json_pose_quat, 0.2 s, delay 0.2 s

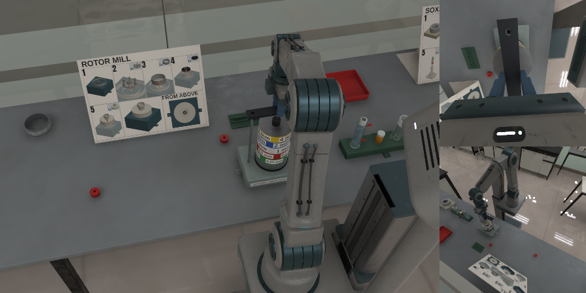R -16 -421 295, 0 0 -100, -1 100 0, 29. Base. Camera 333 424 1238, -12 -61 -78, -98 20 0
{"arm": {"position": [-0.016, -0.421, 0.295], "rotation": [0.001, 0.005, -1.000, 0.001], "gripper": 0.029}, "base": [0.000, 0.000, 0.000]}

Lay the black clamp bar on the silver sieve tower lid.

{"arm": {"position": [-0.017, -0.422, 0.287], "gripper": 0.019}}
